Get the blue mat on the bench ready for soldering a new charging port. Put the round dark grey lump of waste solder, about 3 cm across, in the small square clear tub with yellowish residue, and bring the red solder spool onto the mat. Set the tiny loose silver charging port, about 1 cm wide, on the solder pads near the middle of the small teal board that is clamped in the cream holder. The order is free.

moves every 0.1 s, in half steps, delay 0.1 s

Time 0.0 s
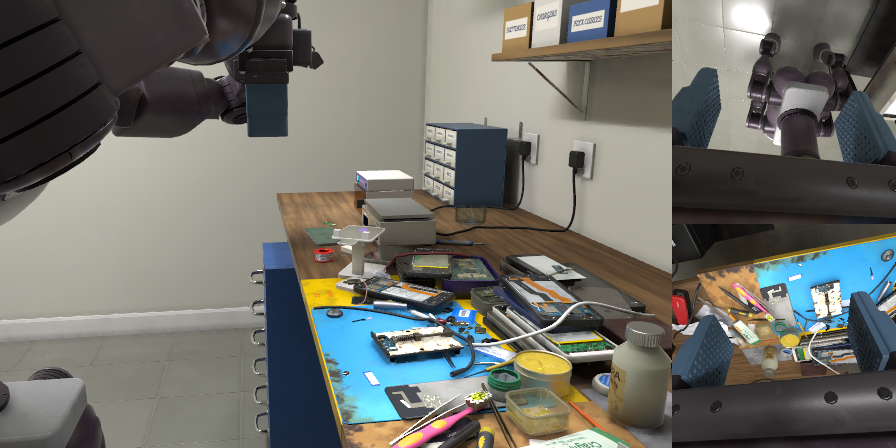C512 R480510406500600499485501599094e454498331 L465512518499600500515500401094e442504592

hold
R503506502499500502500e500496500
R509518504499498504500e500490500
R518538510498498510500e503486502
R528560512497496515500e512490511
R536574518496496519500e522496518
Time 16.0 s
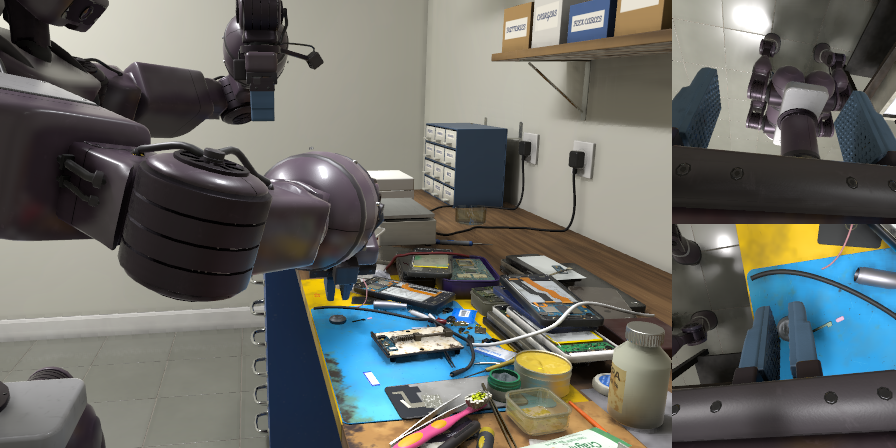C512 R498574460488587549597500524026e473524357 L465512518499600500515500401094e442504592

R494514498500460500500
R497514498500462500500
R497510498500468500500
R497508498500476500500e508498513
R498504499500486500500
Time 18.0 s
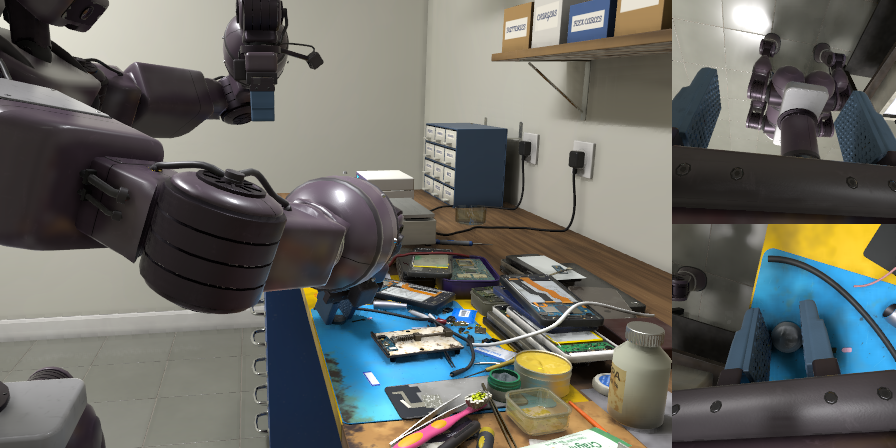C512 R497582459471586541582500557025e475527362 L465512518499600500515500401094e442504592

hold
R500500500500500500495
R500500500500500500495
R500500500500500500504
hold
R500498500
R500490500
R501478496
R505464486500504500500
R507458476500510500500
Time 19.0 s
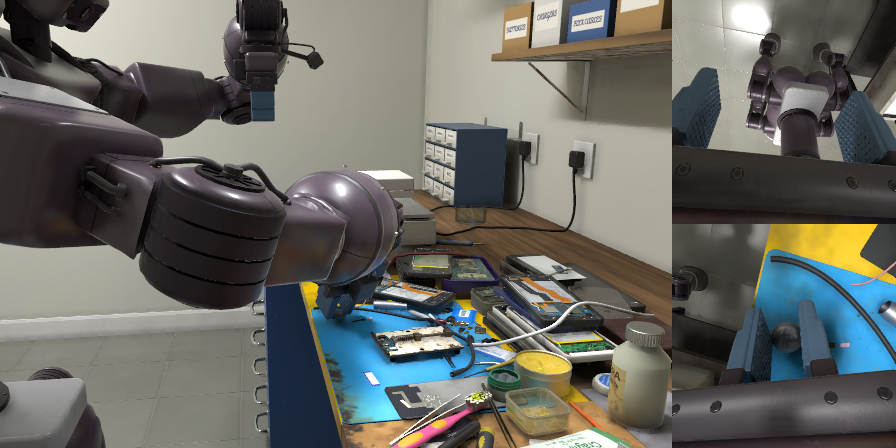C512 R497577458472586542583500556025e475525360 L465512518499600500515500401094e442504592

R507468473500512500500
R505484479500510500500
R504494488
R501498496500502500500
hold
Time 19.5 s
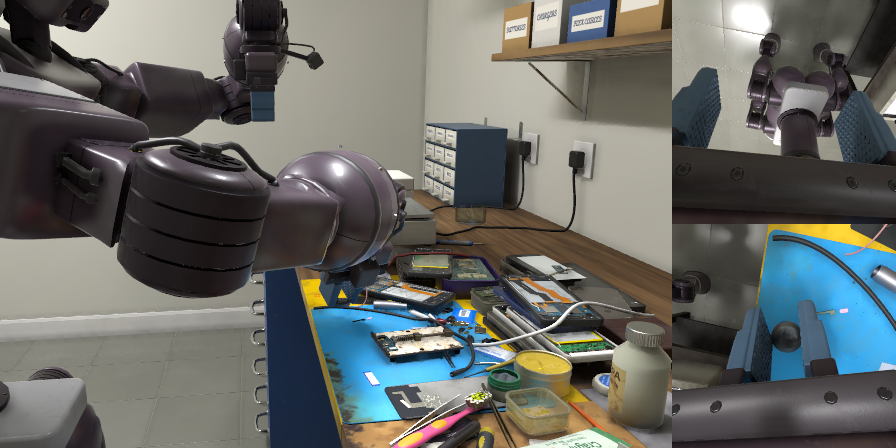C512 R498573453475586544587500550025e473522355 L465512518499600500515500401094e442504592

R500500500
R501500498
R504500491500504500500
R507498476500510500500
R514496451500518500500
R519494430500524500500
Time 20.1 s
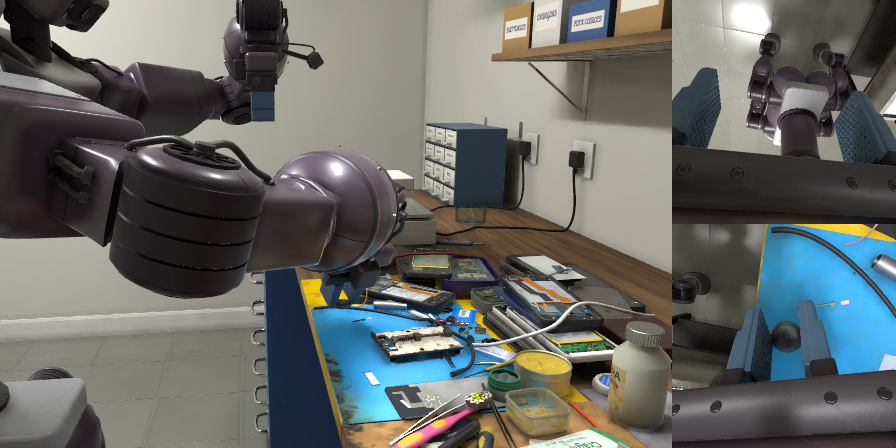C512 R499573450477587545589500545025e470520351 L465512518499600500515500401094e442504592

R521494413500528500500e457464436
R526492406500532500500
R531494402500536500500
R537494404500536500500
R548494409500538500500
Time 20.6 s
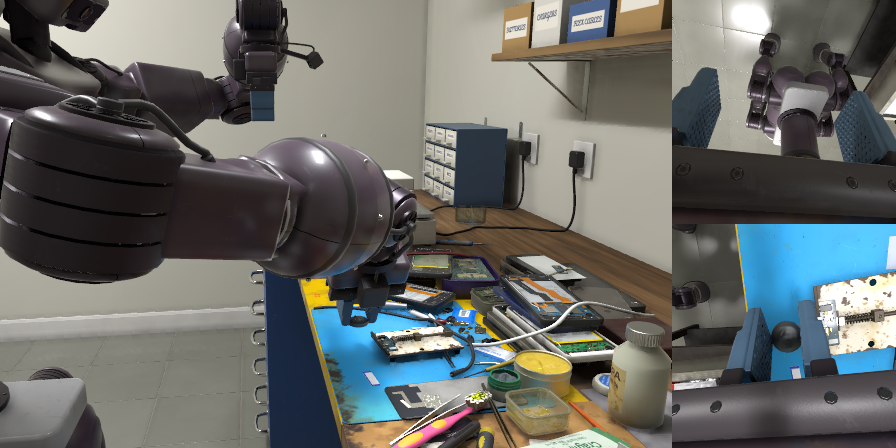C512 R506571426491587549598500518025e458511335 L465512518499600500515500401094e442504592

R560492417500538500500
R573494426500538500500
R583494436500538500500
R589496445500538500500e510496510
R593496450498538499500
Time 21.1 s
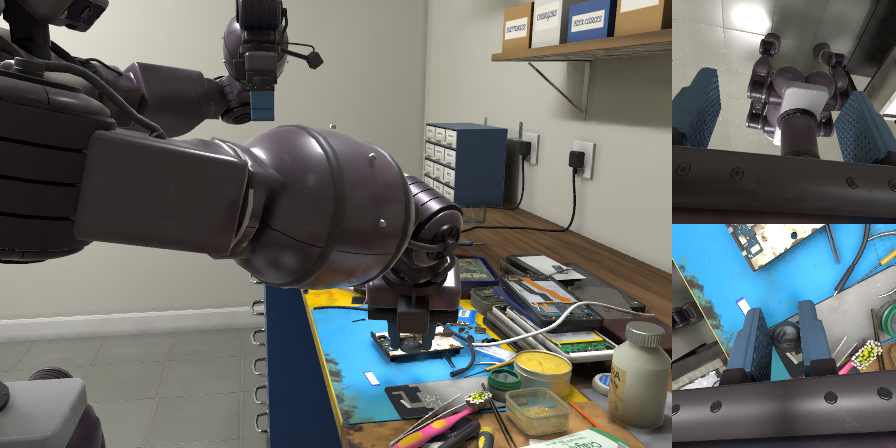C512 R527569405510586549598501479025e455508332 L465512518499600500515500401094e442504592

R595496451498538499500
R591500453500536500500
R583504460500530500500
R567508466498524499500
R546512476499514497500
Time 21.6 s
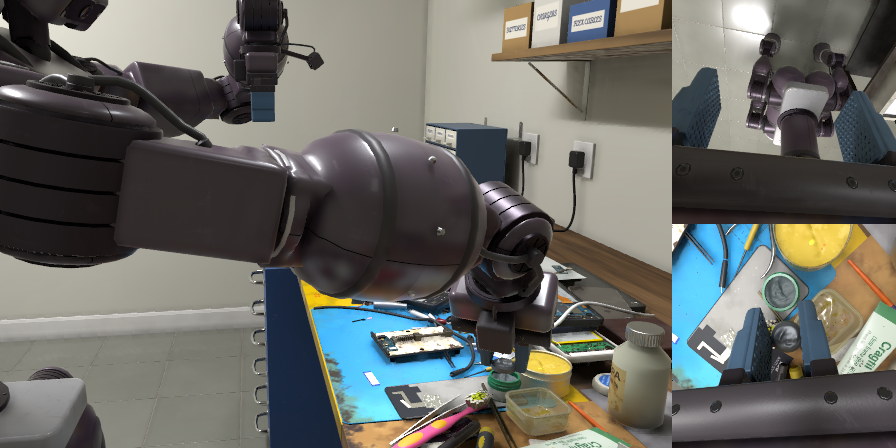C512 R549570393523587544588501452025e461512338 L465512518499600500515500401094e442504592

R526516487
R512514496500502500500
hold
hold
hold
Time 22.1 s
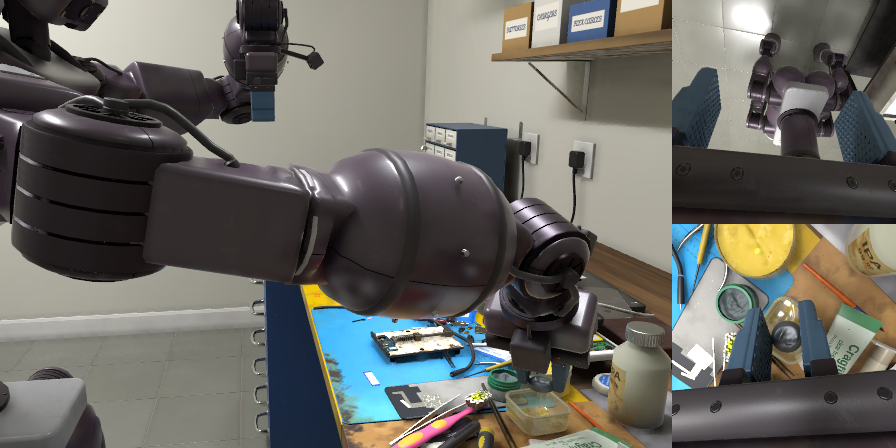C512 R553572392525587543586500449025e463514340 L465512518499600500515500401094e442504592

R498510499
R498520499
R498524499
R500520500500500500515
R499514502500500500504
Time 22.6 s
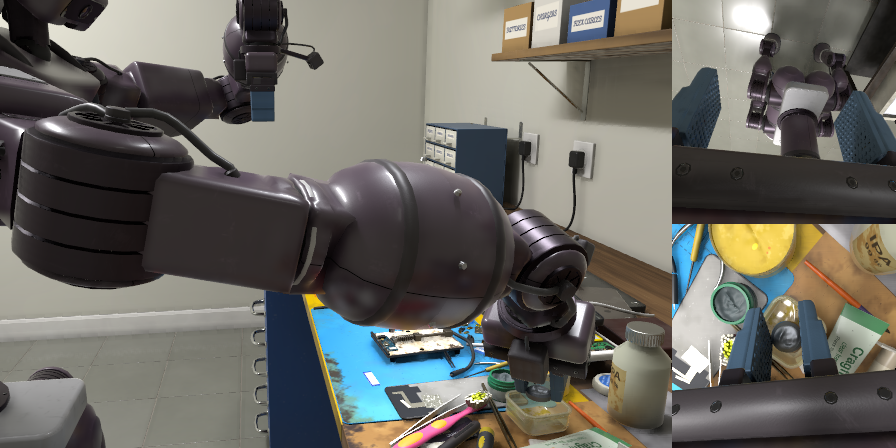C512 R553576391525587543586500449025e463516341 L465512518499600500515500401094e442504592

hold
hold
hold
hold
hold
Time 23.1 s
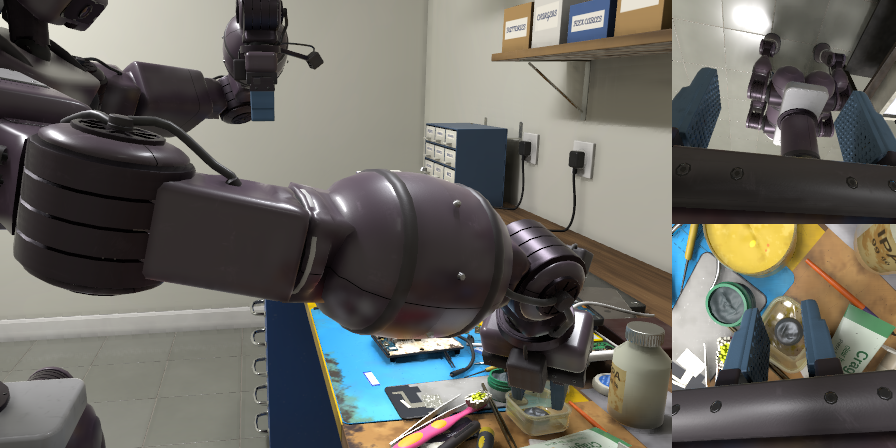C512 R553577392525587543586500449029e463516341 L465512518499600500515500401094e442504592

hold
R500486500 L504510505499502497476e490492510
R498470499500500500531 L512524511499506494500e477482523
R495448497e495466487 L523546523500512490500e458472536
R487432494 L532564532500518486500e446472543
R465426483 L538578541498520482500e443494541
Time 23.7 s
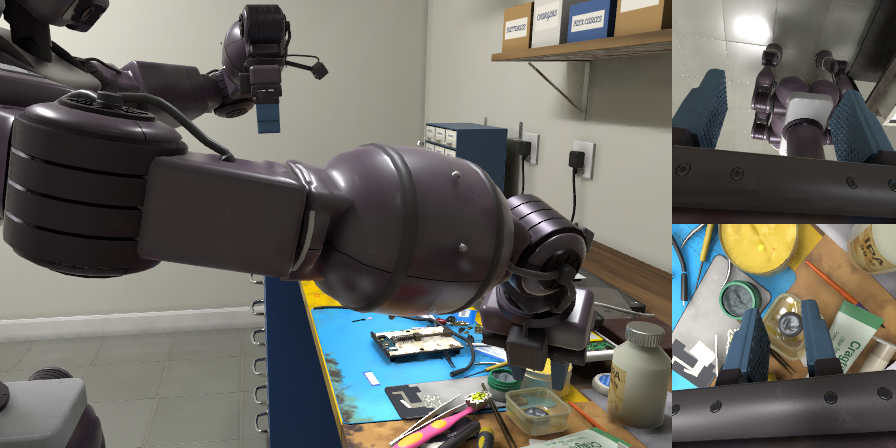C512 R551565391525587543586500449041e461510338 L471523523508600500505499400070e434499598

R443430473 L541586543498522482500e446520536
R436434466 L544590542499524480500e450536531
R440438468 L544588542498524479500e451544525
R451458476 L545590543498524479500
R469474486 L546592542499524480500
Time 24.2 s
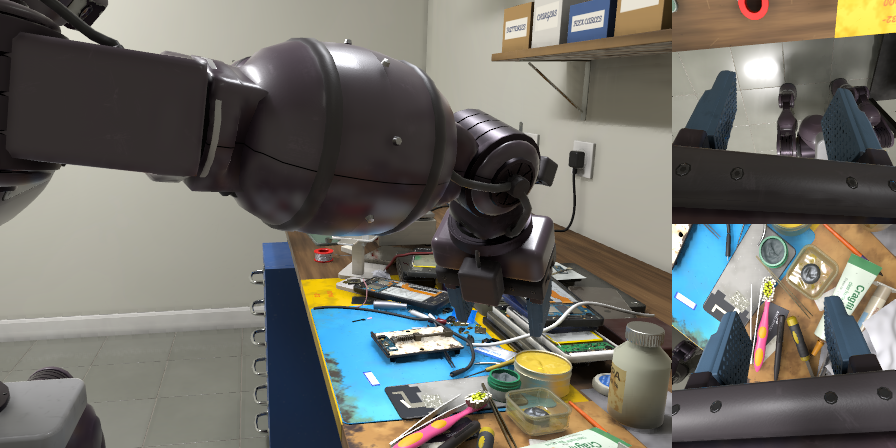C512 R536550383525587543586500449060e448496327 L482547534524597494483498401070e421508606

R487490494 L544594535499522480500
R497496498 L542594527498520482500
L539590517
L534584507501504496500
L523562499
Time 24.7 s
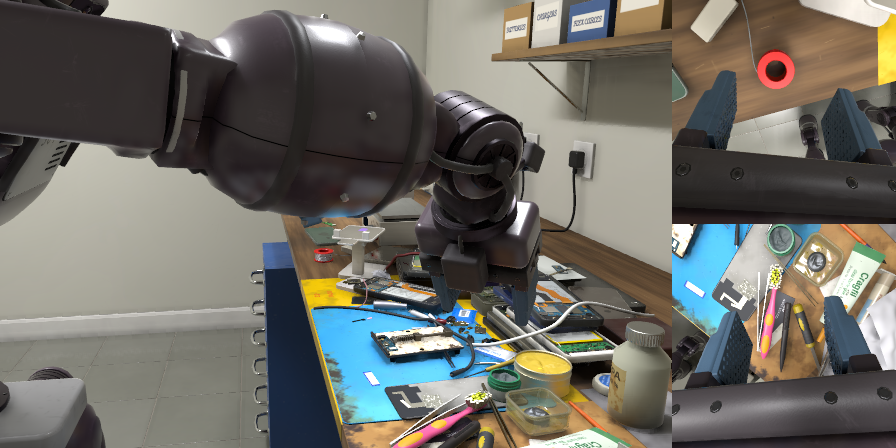C512 R535549383525587543586500449060e446495326 L492571539533594490471500404070e417519606

R500500500 L514538497
L506518499
hold
hold
hold
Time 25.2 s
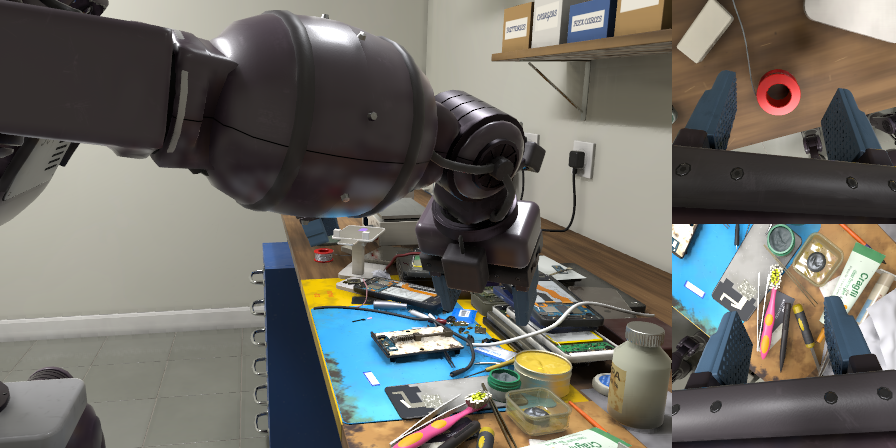C512 R535549383525587543586500449060e446495326 L493574539533594490472500404070e418522605

L500506500500500500496
L500514500
L499526502500500500496
L498532503
L498528503500500500496
L499520502
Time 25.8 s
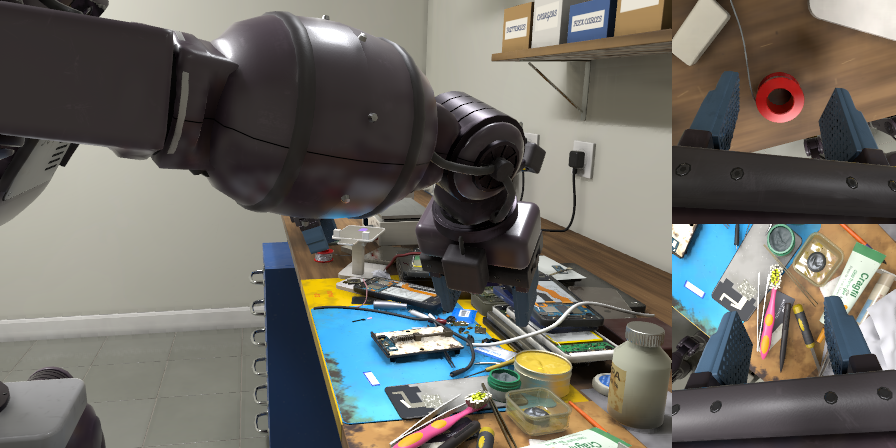C512 R535549383525587543586500449060e446495326 L493580539533594491472500404066e417525605

L500510500500500500496
hold
hold
L500500500500500500496
hold
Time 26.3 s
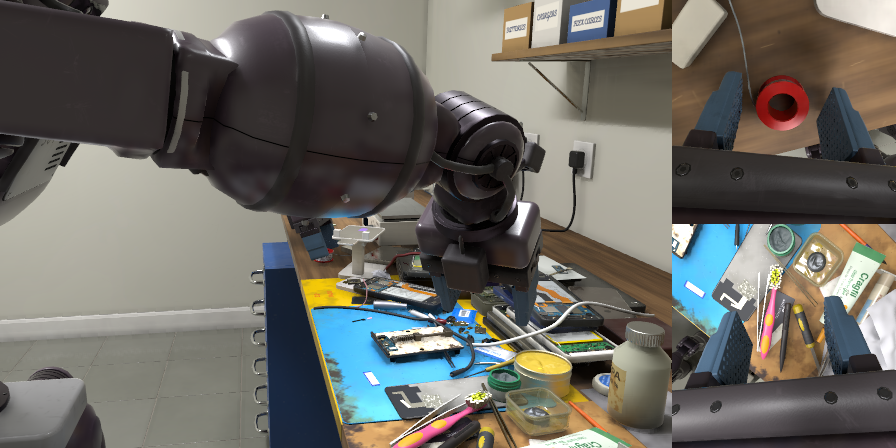C512 R535549383525587543586500449060e446495326 L493581539533594491472500404062e417526604

L500500500500500500496
L500500500500500500496
hold
L500500500500500500496
hold
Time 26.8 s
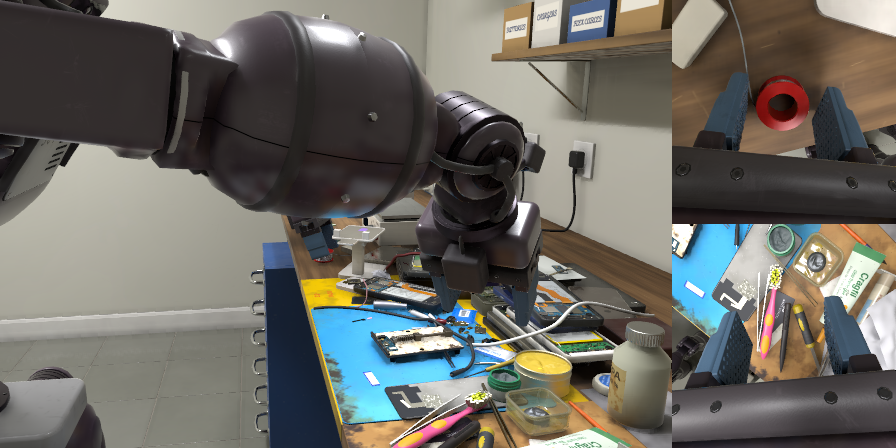C512 R535549383525587543586500449060e446495326 L493581539533594491472500404050e417526604

L500500500500500500496
hold
L500500500500500500496
hold
L500500500500500500496
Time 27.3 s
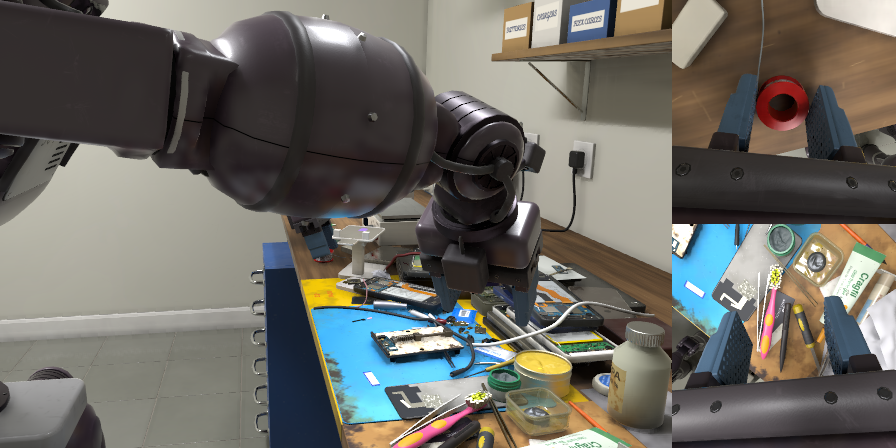C512 R535549383525587543586500449060e446495326 L493581539533594491472500404040e417526604

hold
L500500500500500500496
hold
L500500500500500500496
L500500500500500500505
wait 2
L491498499e498490503
L482498497
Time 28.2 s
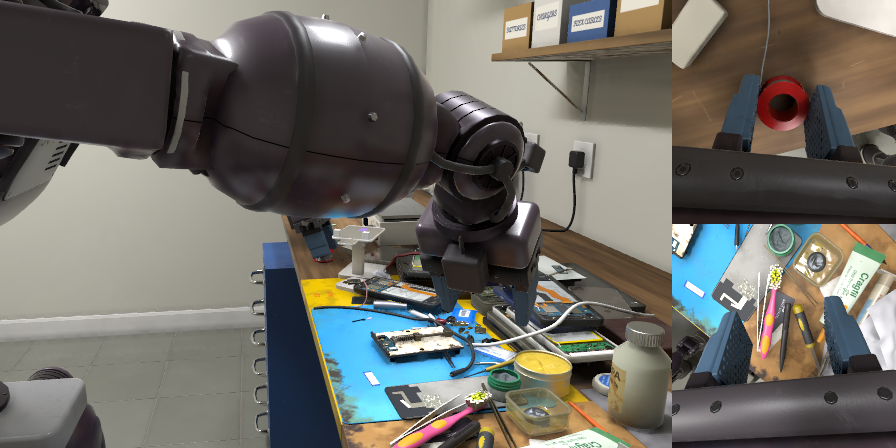C512 R535549383525587543586500449060e446495326 L493581539533594491472500404039e417525605

L472496495
L467496494
L471496497
L476496496
L487498498
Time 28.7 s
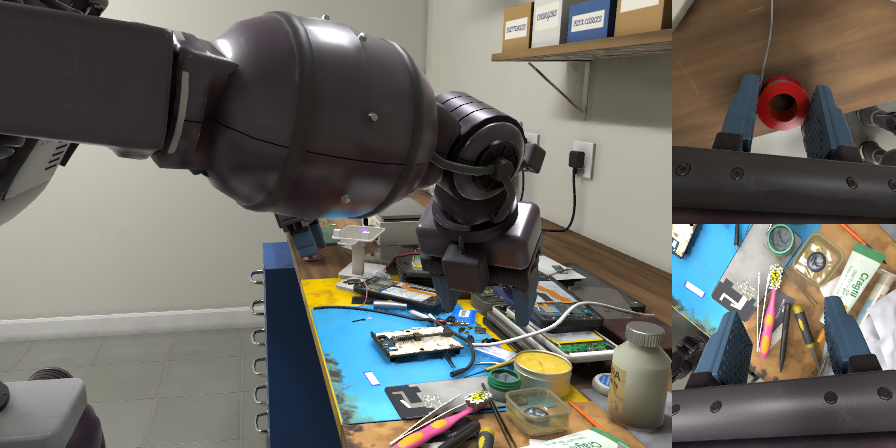C512 R535549383525587543586500449060e446495326 L485580538533594490472500404039e413523607

hold
hold
hold
L500490500
L501478503
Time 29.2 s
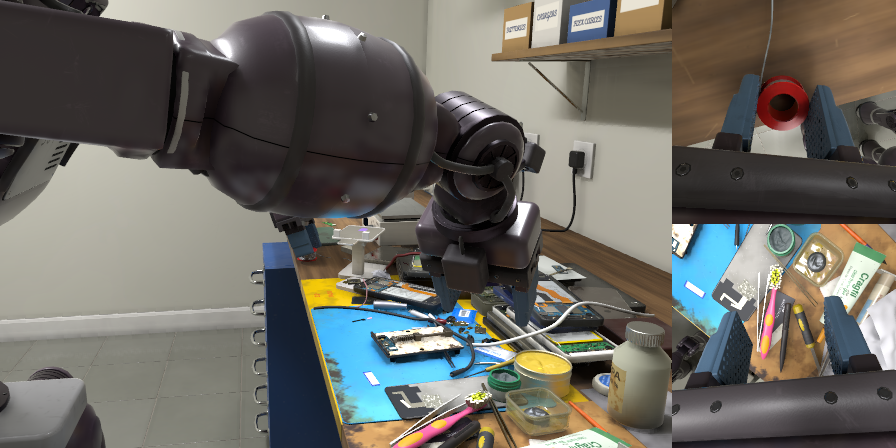C512 R535549383525587543586500449060e446495326 L484580538533594490472500404039e413523607

L501456506
L501438506500498500500
L504422501500496500500
L509414494499494502500
L512418486499492502500
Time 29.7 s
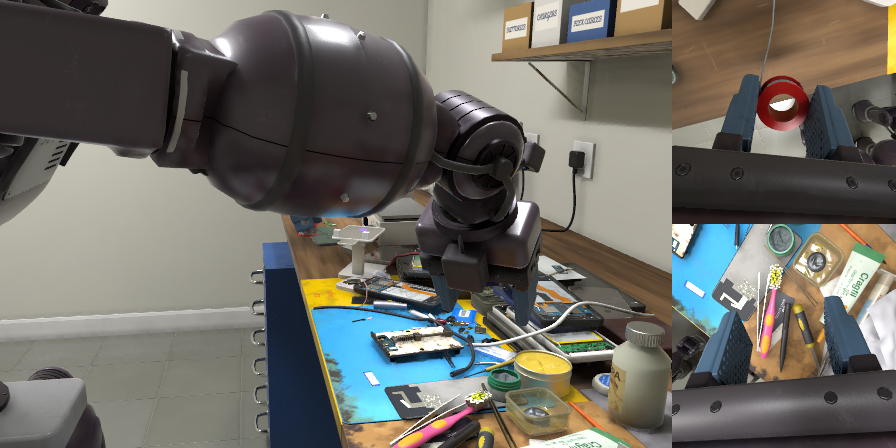C512 R535549383525587543586500449060e446495326 L485563538533594491474500403039e414515608

L510432482500490500500e527476492
L509454484500492500500
L505472489500494500500
L503486495
hold
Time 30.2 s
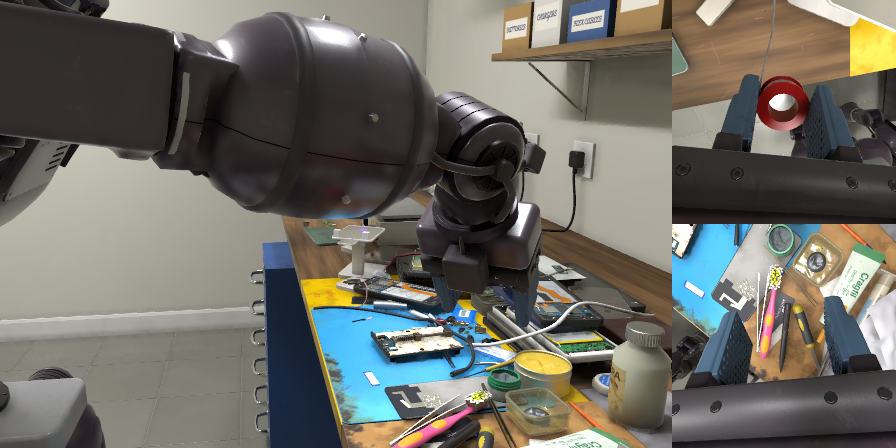C512 R535549383525587543586500449060e446495326 L487551535534594493481500402039e419511607

hold
hold
hold
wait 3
L501496488
L504490473500496500500
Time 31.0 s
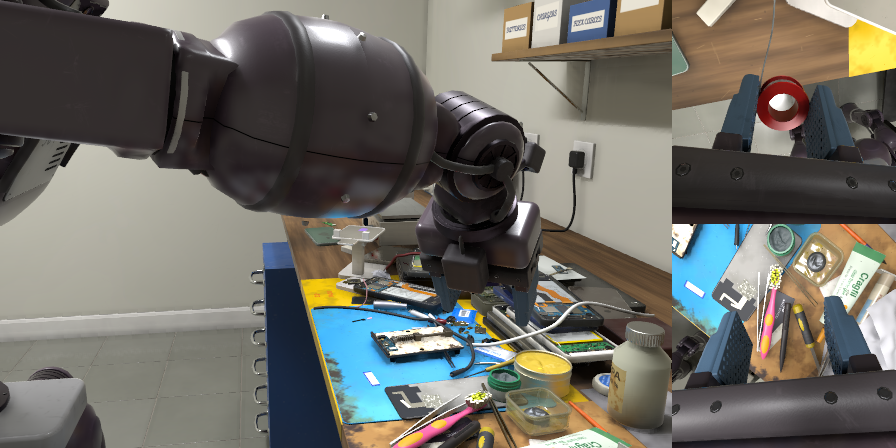C512 R535549383525587543586500449060e446495326 L487551535534594493480500402039e420512606

L509482448500492500500
L514478427500490500500
L517476409500490500500
L516480399500488500500
L517490395500488500500e589518418
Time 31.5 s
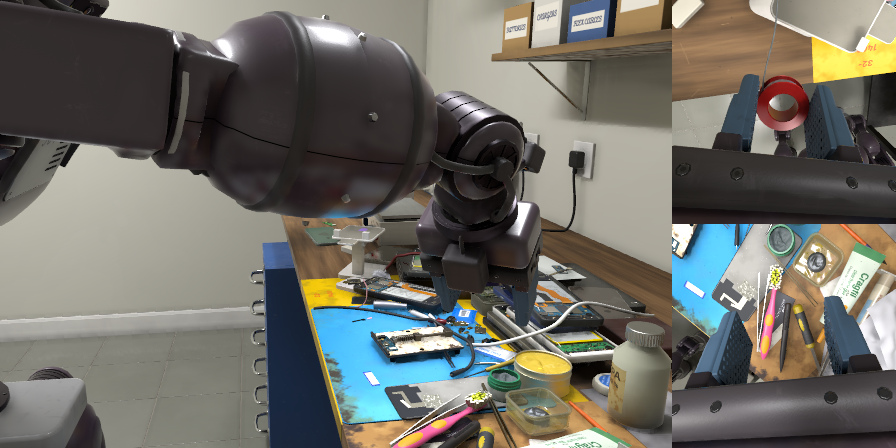C512 R535549383525587543586500449060e446495326 L491546517534594496488500401039e438518593

L517498395500488500500
L517500395500490500500
L515504394500490500500
L517510395500490500500
L516516397498490499500
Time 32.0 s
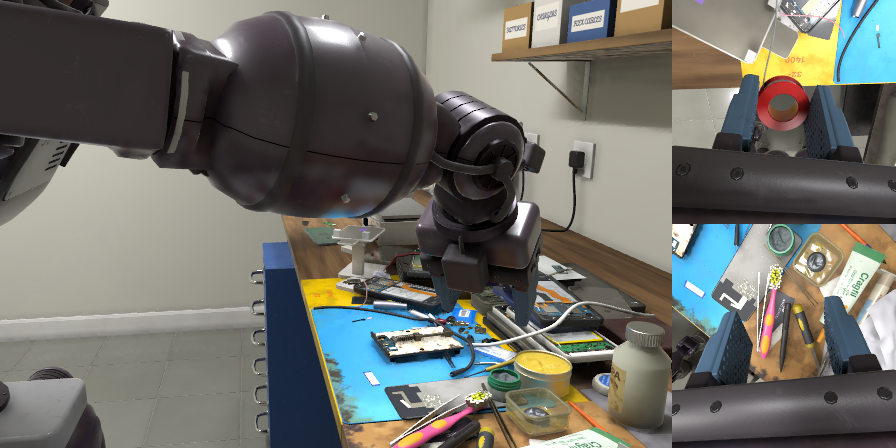C512 R535549383525587543586500449060e446495326 L496547486534594500500500400039e458523568

L516526399498490499500
L514538403500492500500e532516408
L514552410500494500500e523520414
L513560414498494499500e514526420
L514568420
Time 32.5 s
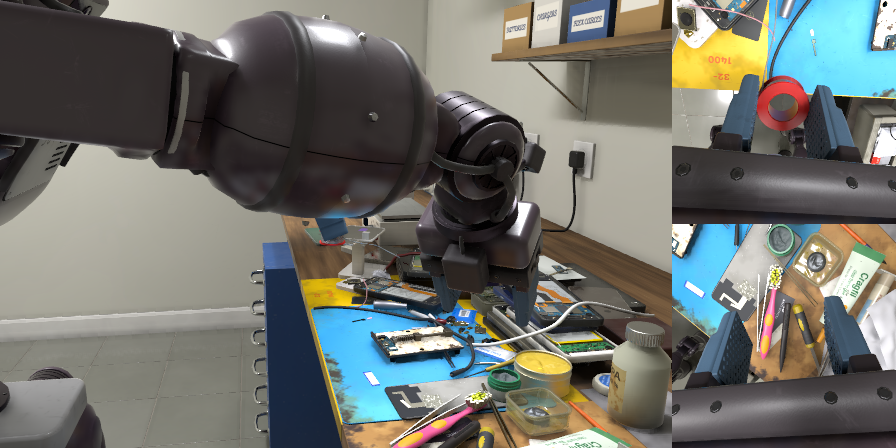C512 R535549383525587543586500449060e446495326 L499558461534594503507500400039e465528543

L512570426498496499500
L509570441
L507564459500498500500
L505550479
L501534491
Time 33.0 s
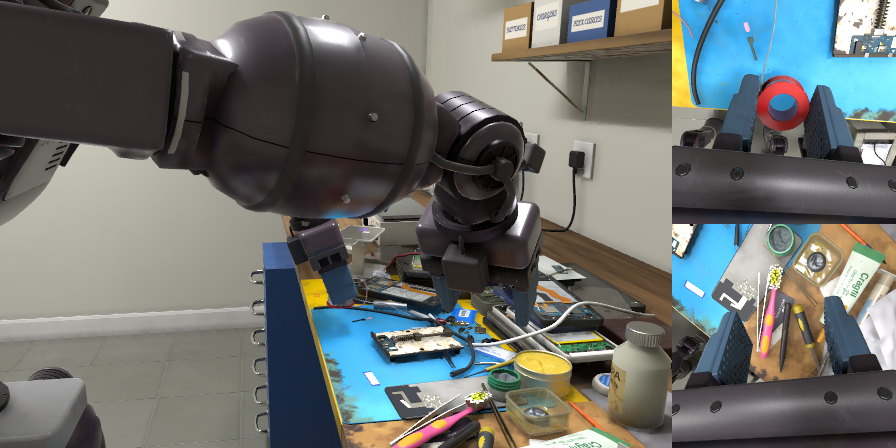C512 R535549383525587543586500449060e446495326 L502575447534594504510500400039e465536529

L501518498
hold
L500500500
hold
L500500500
L501506498500506500500
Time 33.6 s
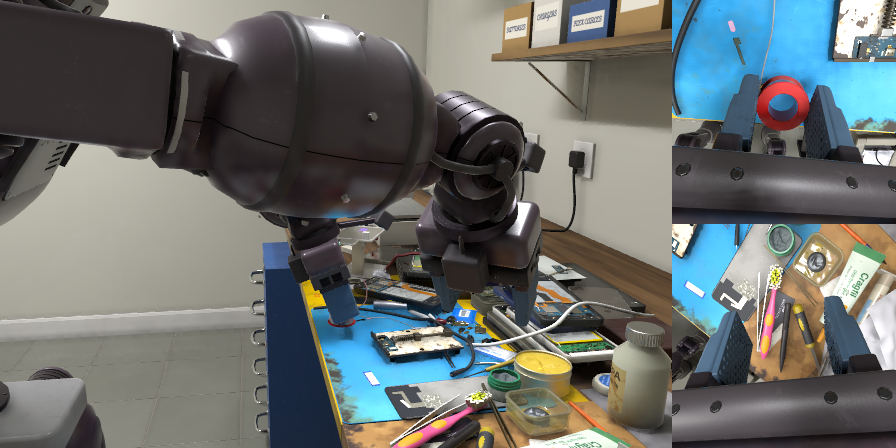C512 R535549383525587543586500449060e446495326 L502577447534594503509500400039e464537529

L499512497500512500500
L499516497500514500500
L501514496500512500500
L501510498500508500500e501496503
hold
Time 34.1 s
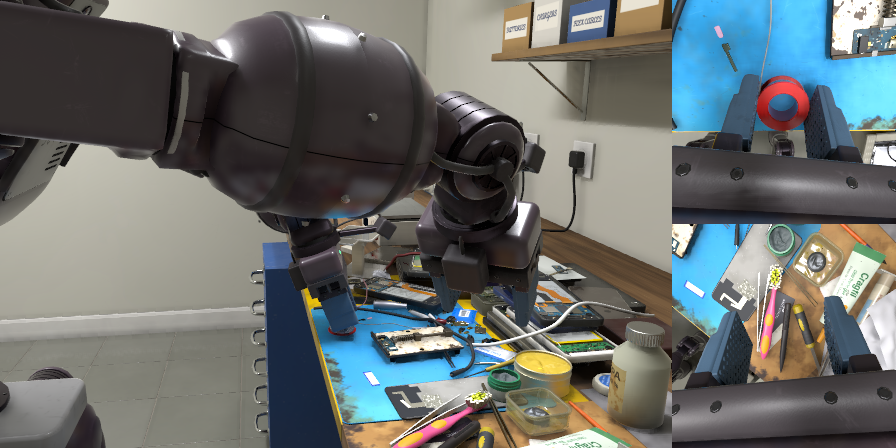C512 R535549383525587543586500449060e446495326 L502580446534594500500500400039e464538530

hold
hold
L500500500500500500515
L500498500500500500513
hold
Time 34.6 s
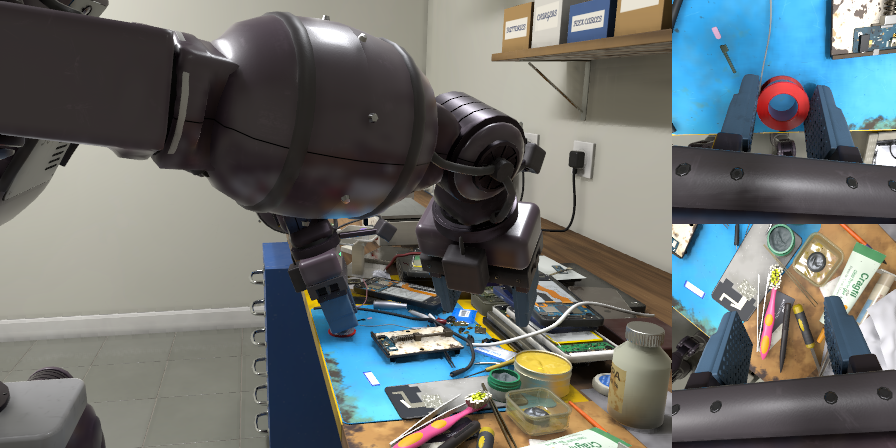C512 R535549383525587543586500449060e446495326 L502580446534594500499500400039e464538530

hold
hold
hold
L500498500
L497488501
L493470500
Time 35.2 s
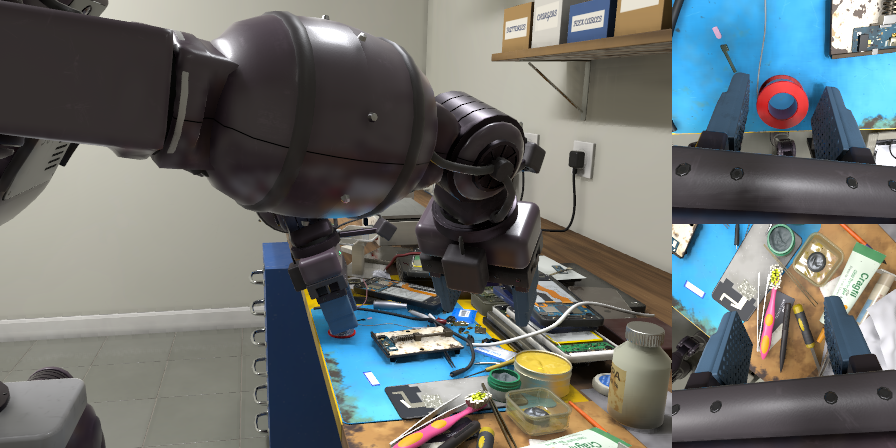C512 R535549383525587543586501449060e446495326 L501579446534594500499500400052e464537530

L488442499
L482418502499500502528
L468406514499500509500e514458515
L457406526500500517500e516454523
L452412535501500523500e517434531
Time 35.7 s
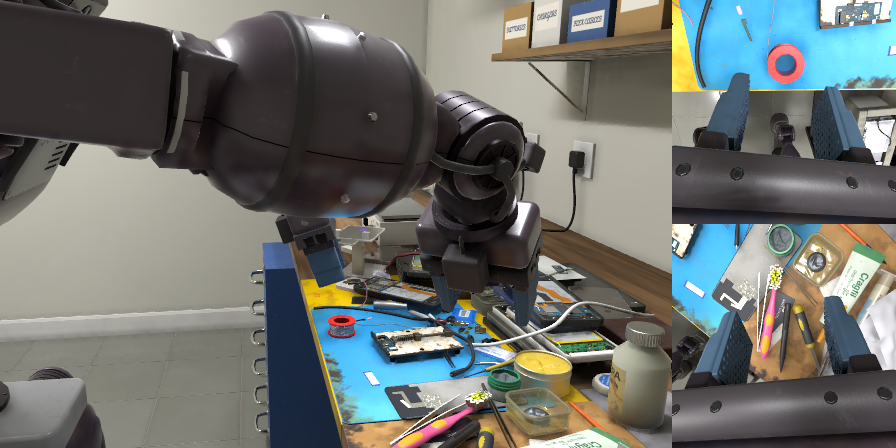C512 R535549383525587543586500449060e446495326 L495559449529596499499499400062e467528533

L451424536502500526500e517418539
L462444530501500520500e512432532
L475468519501500513500e505456521
L489488509502500508500e503478509
hold
